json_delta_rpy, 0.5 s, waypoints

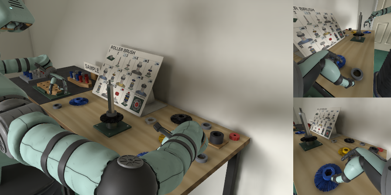R 460 -308 72, -22 61 -76, 94 34 0, 35, tips 13 7 104, 13 72 106, 6 37 62. L 435 401 63, -42 -49 -76, -77 64 0, 42, tips 13 -2 104, 13 -76 105, 5 -37 62. Base. Camera -31 -766 537, 63 67 -39, 73 -68 0

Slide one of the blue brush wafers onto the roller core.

{"right": {"position": {"x": -0.2, "y": -2.8, "z": -1.8}, "rotation": {"roll": -0.2, "pitch": 0.2, "yaw": 0.1}, "grip": 0.52, "thumb": {"thumb_x": 0.3, "thumb_y": -4.8, "thumb_z": -0.1}, "index": {"index_x": 0.1, "index_y": 4.6, "index_z": -0.1}, "middle": {"middle_x": 0.0, "middle_y": -0.1, "middle_z": 0.5}}, "left": {"position": {"x": 0.9, "y": 0.8, "z": -0.4}, "rotation": {"roll": 0.2, "pitch": -0.3, "yaw": 0.7}, "thumb": {"thumb_x": 0.0, "thumb_y": -0.1, "thumb_z": 0.0}, "index": {"index_x": 0.0, "index_y": 0.9, "index_z": 0.0}, "middle": {"middle_x": 0.0, "middle_y": 0.6, "middle_z": -0.4}}, "base": {"forward": -0.2, "left": -0.7, "turn_left": 0.0}}
